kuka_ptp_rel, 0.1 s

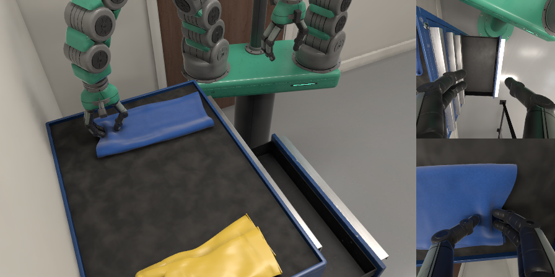R joints 44 7 -8 23 15 23 31, 460 -524 981, 0 0 -100, 24 -97 0, 23, tips 0 -20 145, 12 20 146, -12 20 146. L joints -52 -2 12 25 -24 29 -16, 345 -24 1110, 0 0 -100, -31 95 0, 68, tips 0 43 146, 12 -42 147, -12 -42 147. Camera 1219 -329 1689, -69 7 -72, 12 99 -2

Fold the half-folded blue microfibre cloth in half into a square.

R: GRIP(14.5)
R: SET_index({index_x 0.0, index_y -1.1, index_z 0.0})
R: SET_middle({middle_x 0.0, middle_y -1.3, middle_z 0.0})
L: GRIP(68.2)
